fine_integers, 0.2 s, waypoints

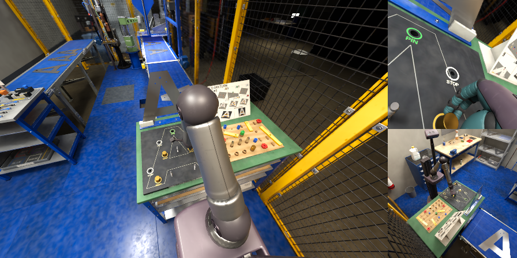R 520 0 45, 0 0 -100, 93 -38 0, 20, tips 16 29 124, 24 64 125, 6 63 125, -10 43 56, -22 42 51. Base. Camera 19 131 758, 66 -20 -72, -29 -96 0
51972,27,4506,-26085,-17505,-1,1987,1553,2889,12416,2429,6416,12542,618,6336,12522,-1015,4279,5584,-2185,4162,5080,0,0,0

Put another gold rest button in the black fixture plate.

51920,43,4361,-26052,-17539,14,2402,1553,2589,12416,2429,6716,12542,618,6636,12522,-1029,4307,5576,-2129,4120,5159,9,3,2
